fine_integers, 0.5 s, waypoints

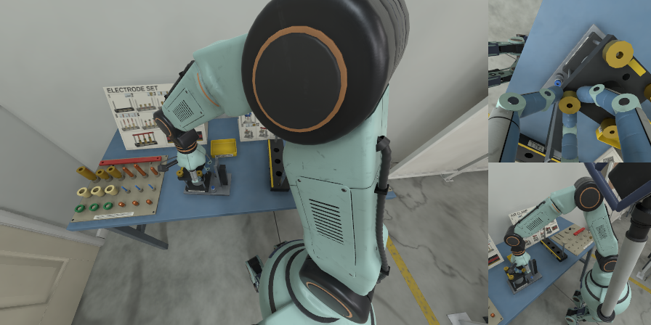R 395 204 1008, -1 0 -100, 95 -30 -1, 20, tips 0 -17 146, 15 10 146, -16 9 146. Base. Head -24 54. Camera 39 180 1520, 53 -24 -81, -41 -91 0
39539,20396,100827,-25247,-18582,29,1957,0,-1748,14617,1465,969,14580,-1569,943,14634,0,0,0,-4194,9485

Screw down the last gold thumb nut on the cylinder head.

39525,20405,100824,-25245,-18581,23,3530,0,-2524,14638,2208,1354,14610,-2221,1324,14663,10,7,3,-4192,9485
